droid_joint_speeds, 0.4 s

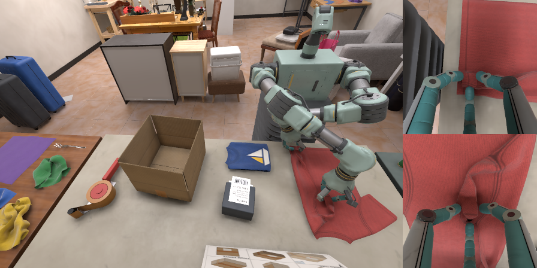R joints 102 -2 -119 63 -90 82 -27, 575 34 831, 3 0 -100, -47 -88 -1, 40, tips 0 -27 147, 25 14 146, -24 14 147. L joints 99 -12 -108 103 -115 119 103, 322 -22 833, 0 50 -87, 85 46 27, 27, tips 0 21 147, 19 -11 146, -19 -11 146. Torso joints 266. Base. Camera 965 -385 1561, -69 -13 -71, -12 99 -7

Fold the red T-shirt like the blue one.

[0.00, 0.00, 0.00, 0.00, 0.00, 0.00, 0.00, 0.83, 0.000, 0.014, 0.000, -0.010, -0.004, 0.000, 0.008, -0.004, 0.000, -0.01, 0.00, -0.01, 0.01, -0.01, -0.01, 0.01, 0.91, 0.000, -0.014, 0.000, -0.007, 0.003, 0.000, 0.009, 0.004, 0.000, 0.000, 0.000, 0.000, 0.000]
